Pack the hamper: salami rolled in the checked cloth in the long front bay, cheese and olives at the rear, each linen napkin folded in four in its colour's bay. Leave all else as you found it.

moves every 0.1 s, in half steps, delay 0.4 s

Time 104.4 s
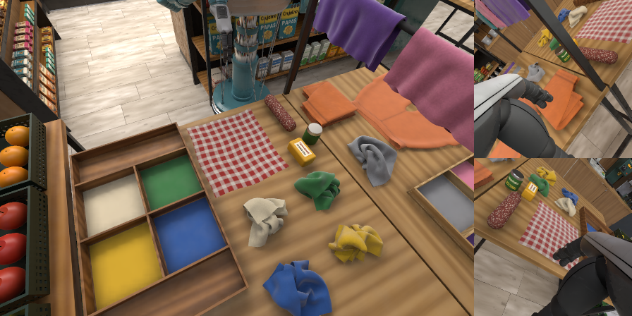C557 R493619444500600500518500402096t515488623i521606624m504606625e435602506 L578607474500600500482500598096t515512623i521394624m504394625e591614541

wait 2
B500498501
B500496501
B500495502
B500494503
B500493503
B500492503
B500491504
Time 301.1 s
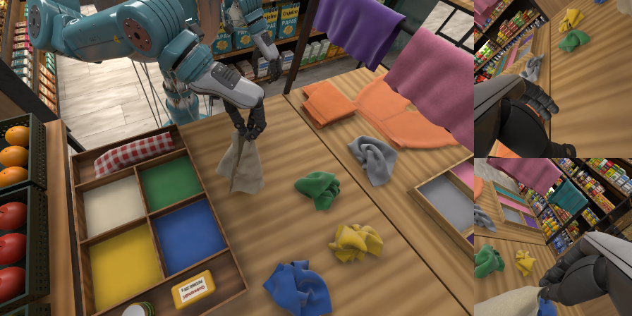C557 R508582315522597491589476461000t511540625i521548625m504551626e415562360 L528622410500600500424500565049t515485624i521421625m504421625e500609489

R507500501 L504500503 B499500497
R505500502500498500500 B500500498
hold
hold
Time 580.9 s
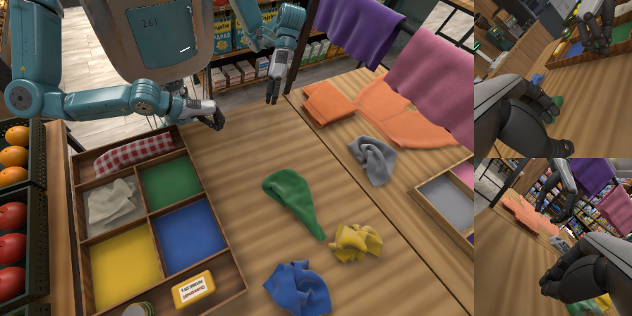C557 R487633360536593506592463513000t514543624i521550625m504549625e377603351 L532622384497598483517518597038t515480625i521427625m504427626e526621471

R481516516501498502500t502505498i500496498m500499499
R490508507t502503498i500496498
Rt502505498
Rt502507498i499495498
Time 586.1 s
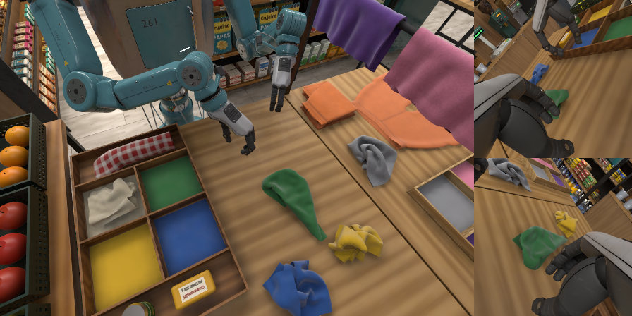C557 R503624336500600500585500447038t515520624i521573626m504573626e412597352 L535624375499599488504512599038t515480625i521427625m504427626e519623455

R474508498500492500500 L518514448506478499500e517476464
R479506499500492500500 L516510458506482499500e510480468
R487506500 L511506469504486500500e508484476
R493504499500498500500 L505504484502492499500e508492489
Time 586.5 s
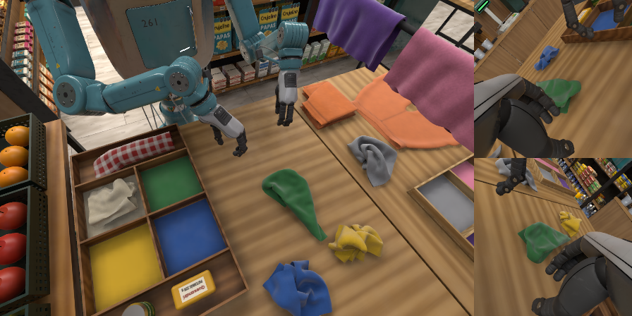C557 R498626336500600500588500453038t515520624i521573626m504573626e406599351 L539627364499600496486504599038t515480625i521427625m504427626e522618446

hold
hold
hold
L501506493496502500500t500495500i500501501m500503500
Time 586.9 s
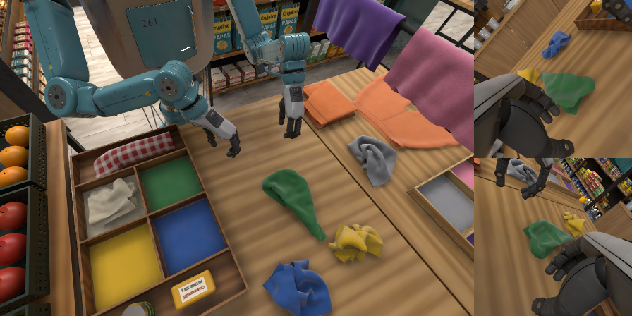C557 R494627336500600500590500457038t515520624i521573626m504573626e402600350 L542630356500600500474500597038t515480625i521427625m504427626e524615441

L500512482492502497500t500492500i500504501m500506500
L500518473487504498500
L499524467485504497500t500494500i500506500m500506500
L500528466482504496500t500495500i500507500m500506500e497506511
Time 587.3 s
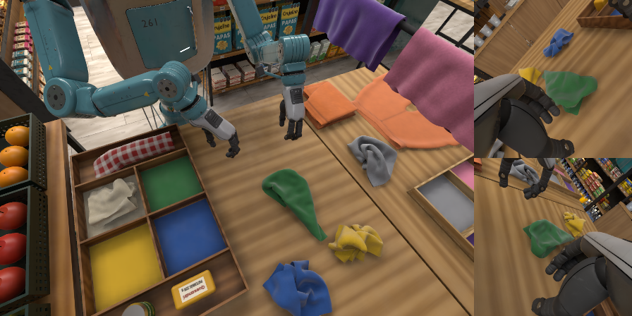C557 R494627336500600500590500457038t515520624i521573626m504573626e402600350 L542630355500600500474500597038t515480625i521427625m504427626e525615441

L501530468482504496500t500495500i500507500m500506500e508502516
L502532470482504496500t500495500i500507500m500506500e503504514
L501534472480504497500t500495500i500507500m500506500
L501534472480506497500t500495500i500507500m500506500
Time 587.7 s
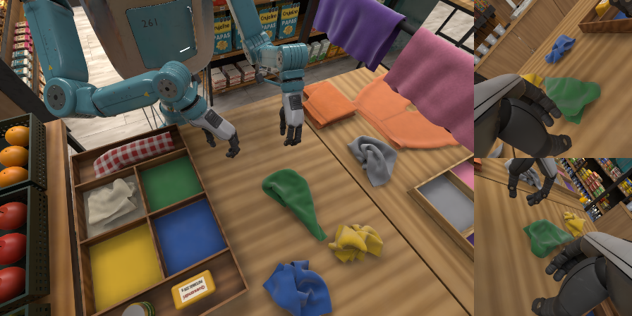C557 R494627336500600500590500457038t515520624i521573626m504573626e402600350 L542634349502600490477510597023t515471625i521432626m504434626e523616442

L502534474482506496500t500494499i500507499m500506499
L503534476485504497500t500494499i500508499m500506499
L502536478487502498500t500495500m500505500
L502538478492502497500t500496500i500503500e502496495
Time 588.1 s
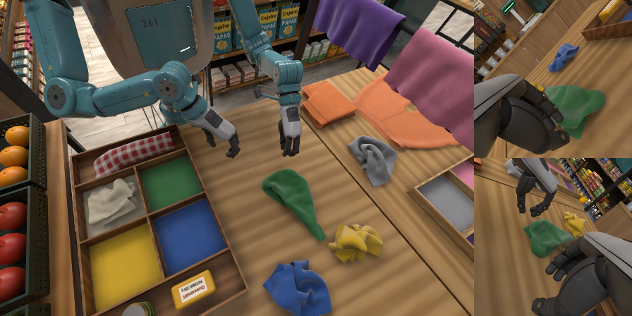C557 R494627336500600500590500457038t515520624i521573626m504573626e402600350 L543641342504597477480524595009t515465625i521441626m504442626e522617444

L503538480t500497499i500503499m500501500e513490491
L505532484t501491496i499507497m501503498e511490490
L502524490t501485494i499512495m501505497
L500512496t502482493i499514495m501506497
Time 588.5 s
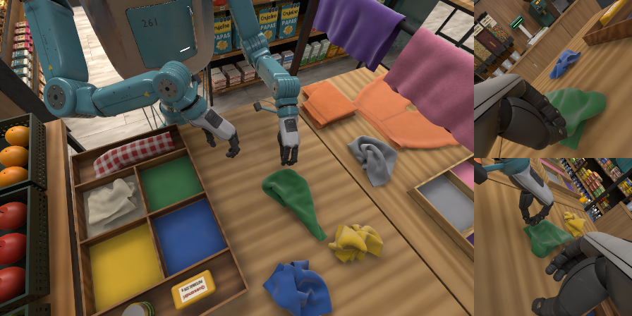C557 R494627336500600500590500457038t515520624i521573626m504573626e402600350 L543649336506594467484533593000t515460625i521448626m504449625e521618444

Lm500505498
hold
Lt502483493m500505498
hold
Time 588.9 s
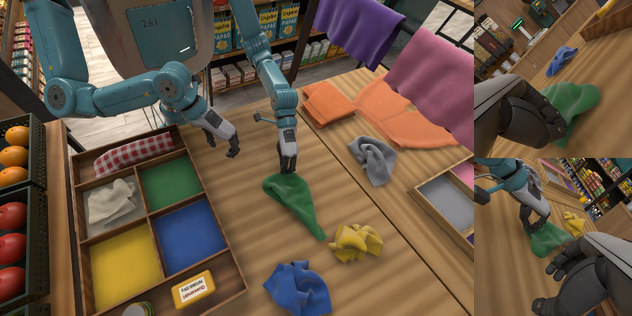C557 R494627336500600500590500457038t515520624i521573626m504573626e402600350 L544655333506594466484534593000t515457624i522450625m504451624e523616442

hold
hold
hold
L499502498
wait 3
L502502499
